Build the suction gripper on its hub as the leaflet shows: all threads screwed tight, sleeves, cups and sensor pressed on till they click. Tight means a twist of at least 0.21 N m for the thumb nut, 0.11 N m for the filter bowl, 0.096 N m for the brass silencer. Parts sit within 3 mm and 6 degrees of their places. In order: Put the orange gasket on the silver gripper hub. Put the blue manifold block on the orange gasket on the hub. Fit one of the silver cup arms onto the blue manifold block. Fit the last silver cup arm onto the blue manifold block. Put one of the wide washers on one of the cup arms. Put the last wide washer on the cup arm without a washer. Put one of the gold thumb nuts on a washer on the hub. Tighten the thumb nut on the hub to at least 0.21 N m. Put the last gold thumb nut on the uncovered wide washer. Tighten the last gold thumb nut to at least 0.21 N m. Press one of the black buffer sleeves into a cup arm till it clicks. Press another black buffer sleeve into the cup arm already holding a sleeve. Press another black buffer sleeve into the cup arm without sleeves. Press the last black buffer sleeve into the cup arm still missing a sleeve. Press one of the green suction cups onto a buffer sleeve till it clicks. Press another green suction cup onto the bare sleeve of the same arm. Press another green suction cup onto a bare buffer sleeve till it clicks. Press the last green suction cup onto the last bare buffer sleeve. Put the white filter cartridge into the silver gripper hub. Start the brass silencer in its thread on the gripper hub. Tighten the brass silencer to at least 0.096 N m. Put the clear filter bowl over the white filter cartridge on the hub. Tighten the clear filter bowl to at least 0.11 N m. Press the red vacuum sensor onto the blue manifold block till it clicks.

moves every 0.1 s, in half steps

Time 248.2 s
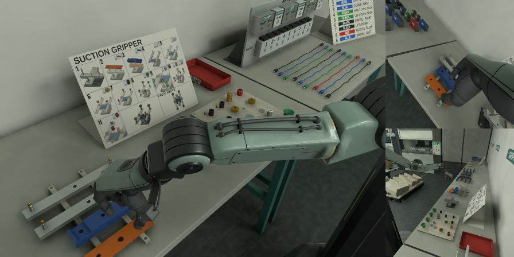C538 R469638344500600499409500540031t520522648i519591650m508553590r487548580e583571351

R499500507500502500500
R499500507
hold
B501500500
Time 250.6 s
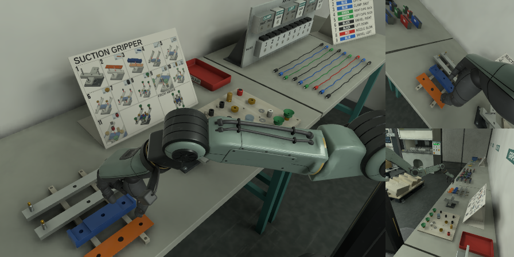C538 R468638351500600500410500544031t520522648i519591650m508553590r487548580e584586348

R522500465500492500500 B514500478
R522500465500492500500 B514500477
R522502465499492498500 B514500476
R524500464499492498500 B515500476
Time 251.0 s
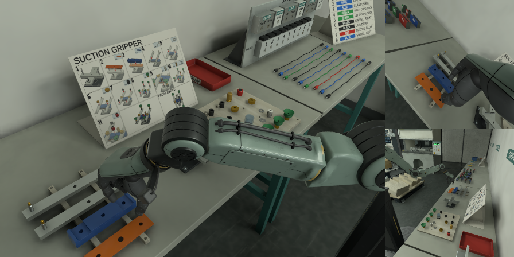C538 R468638352500600500410500545031t520522648i519591650m508553590r487548580e583590347

R525500462500492500500 B515500476
R524500460500490500500 B515500476
R526500459499490498500 B515499476
R524500460499492498500 B515499475
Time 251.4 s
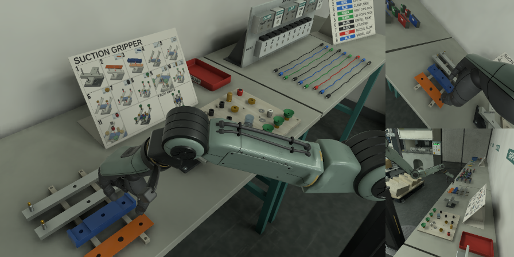C538 R469638353500600500411500545031t520522648i519591650m508553590r487548580e583594345

R524500460500490500500 B515499476
R525500457500490500500 B515499477
R527500456500490500500 B516499476
R527500456499490498500 B516499476
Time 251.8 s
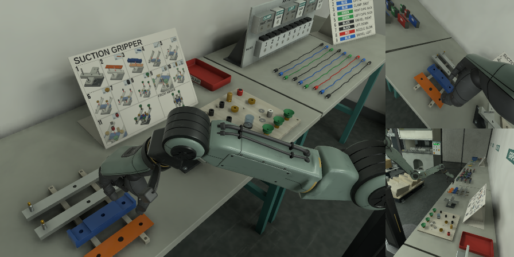C538 R469638353499600500411499545031t520522648i519591650m508553590r487548580e582598342

R525502457499490498500 B515499476
R525502457499490498500 B515500477
R524500460500490500500 B515500477
R523500458500490500500 B515499476
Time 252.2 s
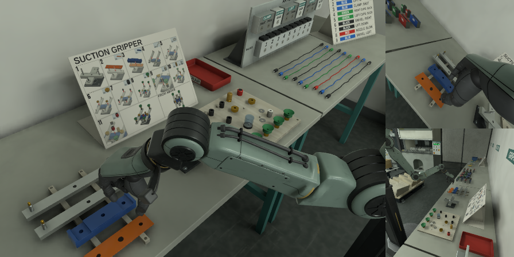C538 R469638352500600501411499545031t520522648i519591650m508553590r487548580e582602340

R524500460499492498500 B514499476
R524500460499492498500 B514499478
R523500458500490500500 B514500479
R523500458500490500500 B514500479
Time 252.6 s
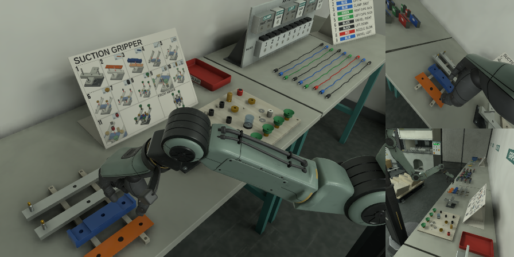C538 R469638352500600501411500545031t520522648i519591650m508553590r487548580e581604338

R521500459499492498500 B513500478
R521500464497492499500 B513499478
R521500466498492501500 B512500480
R520500465500492500500 B512500482
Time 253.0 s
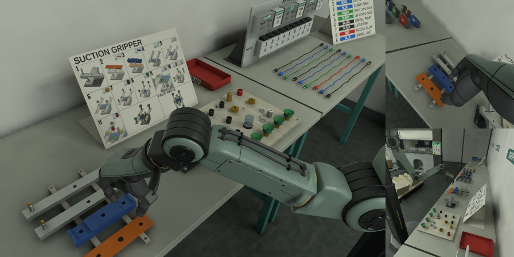C538 R469638351499600500411500545031t520522648i519591650m508553590r487548580e580607337

R519500463500492500500 B512500482
R518500466500492500500 B511500482
R517502468499492498500 B510500483
R516500471499492498500 B510500484
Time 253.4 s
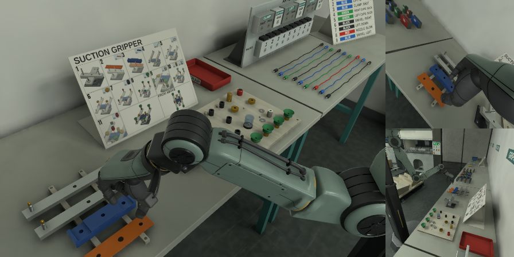C538 R469638351500600500410500544031t520522648i519591650m508553590r487548580e580608335

R514498472500494500500 B509500485
R514500472500494500500 B509500486
R513500473499494498500 B508500487
R511500474500494500500 B507500488
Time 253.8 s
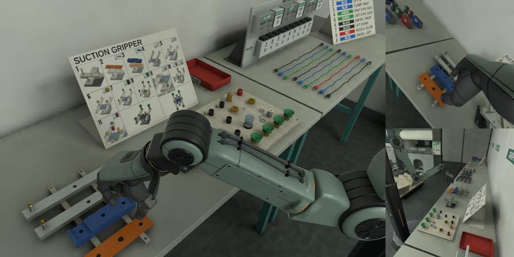C538 R469638349500600500410500544031t520522648i519591650m508553590r487548580e579609334

R510500476500494500500 B506500489
R510500481 B506500490
R508500482498496501500 B505500491
R508500480500496500500 B505500493
